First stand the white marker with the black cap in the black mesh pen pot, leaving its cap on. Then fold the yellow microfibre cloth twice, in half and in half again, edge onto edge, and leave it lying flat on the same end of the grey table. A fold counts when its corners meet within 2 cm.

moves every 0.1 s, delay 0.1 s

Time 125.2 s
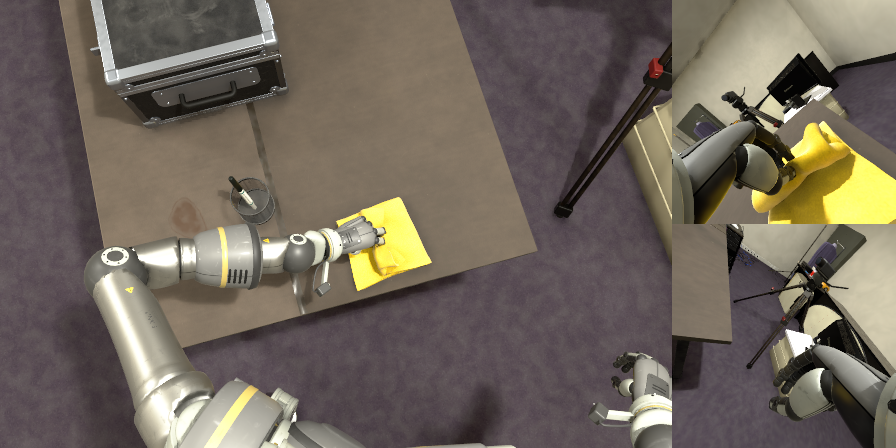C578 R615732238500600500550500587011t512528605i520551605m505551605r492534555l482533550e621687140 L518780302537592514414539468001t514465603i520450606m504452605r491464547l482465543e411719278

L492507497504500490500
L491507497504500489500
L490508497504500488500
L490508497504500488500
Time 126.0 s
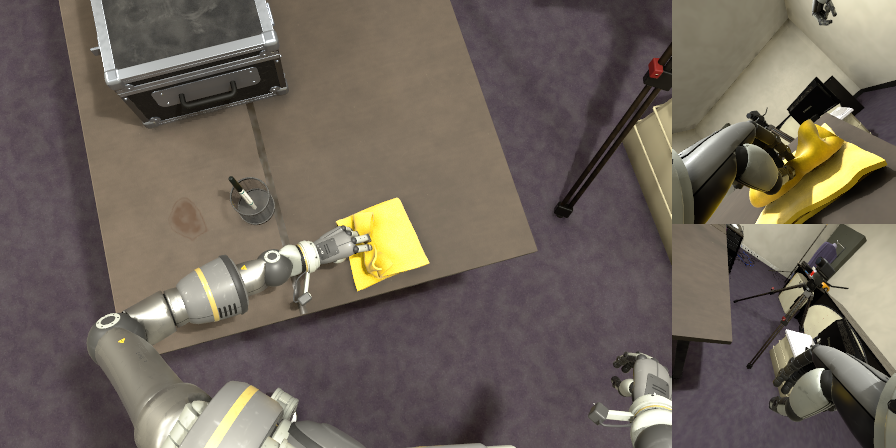C578 R615732238500600500550501587011t512528605i520551605m505551605r492534555l482533550e621687140 L513785300560577522428564473001t513464602i520450606m504452605r491464547l482465543e405740252

hold
hold
Lm504511494
hold
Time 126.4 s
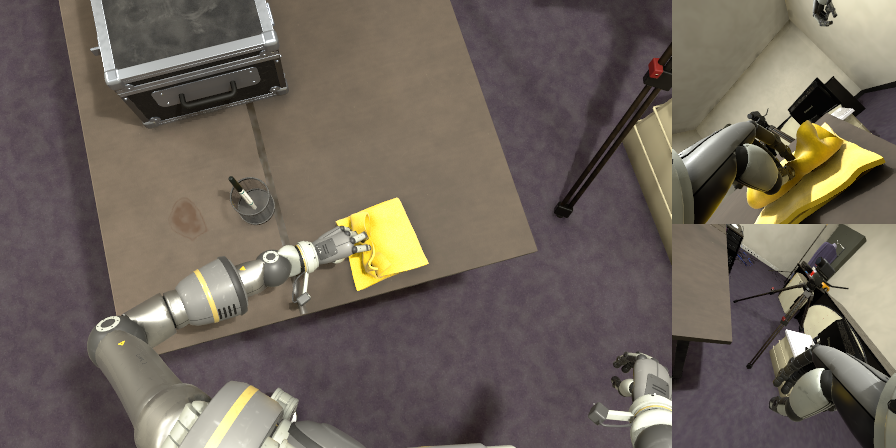C578 R615732238500600500550500587011t512528605i520551605m505551605r492534555l482533550e621687140 L512785300560577522428564473000t513464602i520450605m501454604r491464547l482465543e405740251

hold
Lm500512493
Li496516493
hold
Lt501480490i497514494m499510494r500500501l500500501
